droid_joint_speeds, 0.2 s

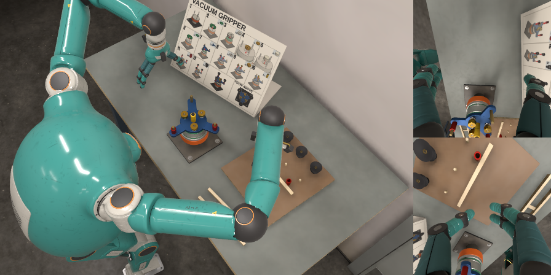R joints 116 73 -81 98 -74 91 11, 514 -236 132, 0 0 -100, -77 -63 0, 26, tips 0 -22 145, 12 21 146, -12 21 146. L joints 126 85 -82 125 -65 90 72, 384 218 164, -1 0 -100, 100 9 -1, 126, tips 0 84 140, 12 -83 141, -12 -83 141. Torso joints 420. Base. Camera 63 -672 1284, 25 44 -86, 87 -50 0

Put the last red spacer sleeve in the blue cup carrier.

[-0.08, -0.04, -0.18, -0.56, -0.04, -0.09, -0.84, 0.79, 0.000, 0.000, 0.000, 0.000, 0.000, 0.000, 0.000, 0.000, 0.000, 0.00, 0.00, 0.00, 0.00, 0.00, 0.00, 0.00, 0.00, 0.000, 0.000, 0.000, 0.000, 0.000, 0.000, 0.000, 0.000, 0.000, 0.000, 0.000, 0.000, 0.00]
